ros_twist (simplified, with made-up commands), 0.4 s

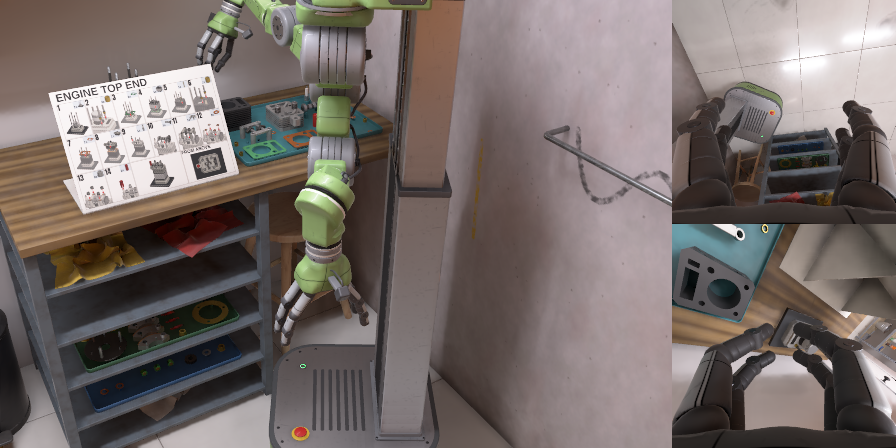R 420 -553 1013, 39 28 -88, 36 83 43, 21, tips 18 -19 147, 18 19 147, -18 18 147, -18 -19 146. L 95 468 925, 0 0 -100, 93 37 0, 126, tips 18 74 147, 18 -74 147, -18 -74 147, -18 74 147. Base. Camera 103 1475 1782, -2 -84 -54, -100 1 2

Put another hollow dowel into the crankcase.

right_twist: {linear: {x: -0.011, y: 0.025, z: -0.036}, angular: {x: 0.18, y: 0.08, z: -0.33}}
right_gripper: {position: 0.021}
right_thumb: {thumb_x: 0.000, thumb_y: 0.000, thumb_z: 0.000}
right_index: {index_x: 0.000, index_y: 0.000, index_z: 0.000}
right_middle: {middle_x: 0.000, middle_y: 0.000, middle_z: 0.000}
right_ring: {ring_x: 0.000, ring_y: 0.000, ring_z: 0.000}
left_twist: {linear: {x: 0.003, y: 0.001, z: -0.001}, angular: {x: 0.00, y: 0.00, z: 0.00}}
left_gripper: {position: 0.126}
left_thumb: {thumb_x: 0.000, thumb_y: 0.000, thumb_z: 0.000}
left_index: {index_x: 0.000, index_y: 0.000, index_z: 0.000}
left_middle: {middle_x: 0.000, middle_y: 0.000, middle_z: 0.000}
left_ring: {ring_x: 0.000, ring_y: 0.000, ring_z: 0.000}
cmd_vel: {linear: {x: 0.001, y: 0.000}, angular: {z: 0.001}}
